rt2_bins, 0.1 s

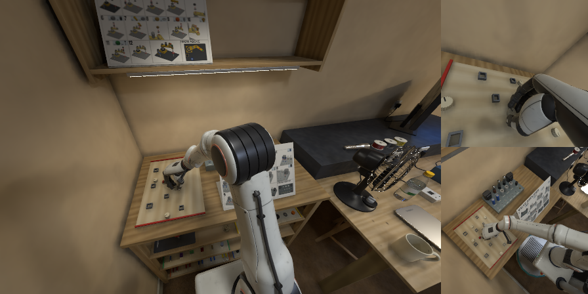R 604 236 857, -1 5 -100, 62 78 4, 15, tips 21 49 176, 34 86 178, 8 85 177, -14 59 84, -31 58 76. Base. Camera 25 134 1545, 77 -21 -61, -27 -96 0

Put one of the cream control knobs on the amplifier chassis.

0 128 128 131 128 128 128 255 128 128 128 128 128 128 128 128 128 128 128 128 128 128 127 128 128 128
